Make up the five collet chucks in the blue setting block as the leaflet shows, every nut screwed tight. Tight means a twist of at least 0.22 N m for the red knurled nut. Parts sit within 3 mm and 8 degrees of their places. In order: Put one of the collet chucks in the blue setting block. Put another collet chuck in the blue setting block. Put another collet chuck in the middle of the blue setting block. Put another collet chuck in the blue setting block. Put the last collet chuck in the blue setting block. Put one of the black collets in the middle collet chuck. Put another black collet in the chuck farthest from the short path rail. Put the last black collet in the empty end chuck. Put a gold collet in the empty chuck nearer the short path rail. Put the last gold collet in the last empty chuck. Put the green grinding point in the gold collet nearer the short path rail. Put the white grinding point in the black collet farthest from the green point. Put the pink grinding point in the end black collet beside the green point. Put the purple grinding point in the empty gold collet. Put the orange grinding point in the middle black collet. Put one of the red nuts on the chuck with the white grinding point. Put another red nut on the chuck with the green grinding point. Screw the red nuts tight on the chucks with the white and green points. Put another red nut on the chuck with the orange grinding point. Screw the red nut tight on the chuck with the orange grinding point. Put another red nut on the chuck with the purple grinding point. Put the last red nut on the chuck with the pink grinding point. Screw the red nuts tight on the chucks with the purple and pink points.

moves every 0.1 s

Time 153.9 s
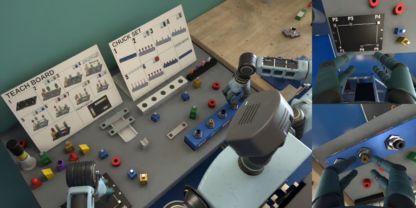C555 R587759438500600500404500472033t518476631i519525631m481523631r481476631e659696412 L452734319500600500581500559044t519530631i519470631m481471631r481530631e465695246

R501485499m500501500
R495476506
R485471517500502500500
R474474530499503500500
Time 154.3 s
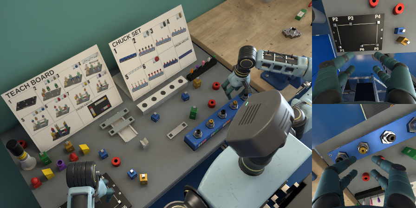C555 R584751442500600500404500473032t518476631i519524631m481524631r481476631e657697414 L452734319500600500581500559044t519530631i519470631m481471631r481530631e465695246

R465484540500504500500
R460493546500504500500e455510537
R458498548501505500500e450508534
R459500548501505500500e450505529
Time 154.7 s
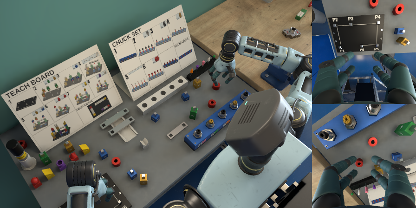C555 R570748459500600499402500478032t518476631i519524631m481524631r481476631e642700426 L452734319500600500581500559044t519530631i519470631m481471631r481530631e465695246

R459500547501505500500
R459500548502505500500
R458501548502505500500
R459502547502505500500
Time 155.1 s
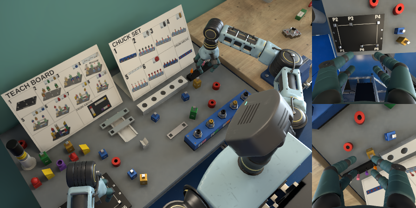C555 R556748476501600498401500484032t518476631i519524631m481524631r481476631e622702435 L452734319500600500581500559044t519530631i519470631m481471631r481530631e465695246

R461504545502504500500
R468507538502503500500
R478511527
R488511515
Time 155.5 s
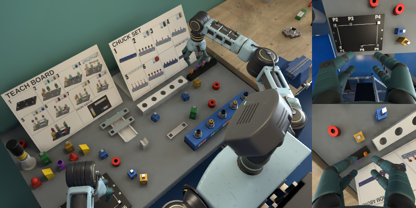C555 R545751489501600498401500487032t518476631i519524631m481524631r481476631e601702437 L452734319500600500581500559044t519530631i519470631m481471631r481530631e465695245

R496507507503501501500
hold
hold
hold
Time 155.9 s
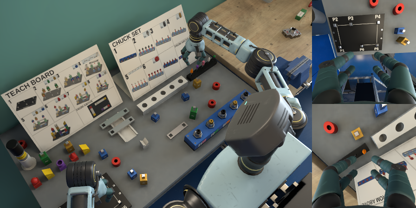C555 R544753490500600500401500488032t518476631i519524631m481524631r481476631e599702437 L452734319500600500581500559044t519530631i519470631m481471631r481530631e465695245

R501500499500500500500
B500496500
B500486500
B500472500
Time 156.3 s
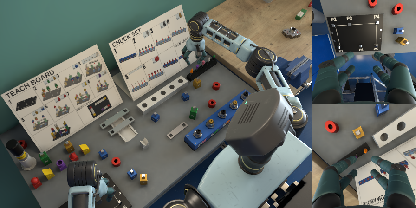C555 R546752491501600500401501488032t518476631i519524631m481524631r481476631e601702438 L454734321501600500581499559044t519530631i519470631m481471631r481530631e467695247

B500458500
B500449500
B500444500
B501445500
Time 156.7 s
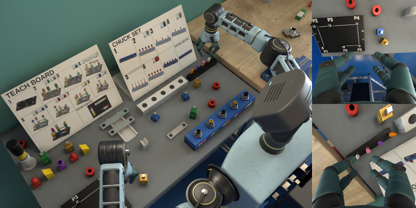C555 R565753507500600500401500488032t518476631i519524631m481524631r481476631e617702451 L473734336500600499581500559044t519530631i519470631m481471631r481530631e482695260

B501451500
B500461500
B500474500
B500489500
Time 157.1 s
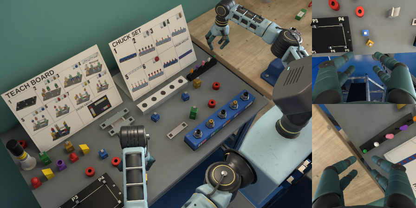C555 R576753517500600499401500488032t518476631i519524631m481524631r481476631e630702462 L484733346500600499581500559044t519530631i519470631m481471631r481530631e496695271

hold
hold
hold
hold
